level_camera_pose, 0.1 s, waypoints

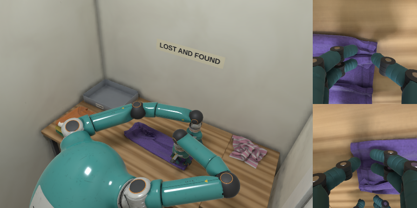R 171 1033 801, 14 98 16, -81 2 58, 13, tips 0 -15 144, 12 15 145, -12 16 145. L 244 1031 908, 8 100 6, 82 -3 -57, 19, tips 0 18 145, 12 -18 146, -12 -18 146. Base. Camera 1885, 2 63 78, 100 -4 0
R543758450514598516419502558013t500500500i500500500m500500500 L561758477508600506582497443019t500500500i500500500m500500500 B500500500

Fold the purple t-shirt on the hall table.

R544764450513598518419500558021t500496501i500503501m500503501 L561764477507599510581500442021t500502501i500499501m500499501
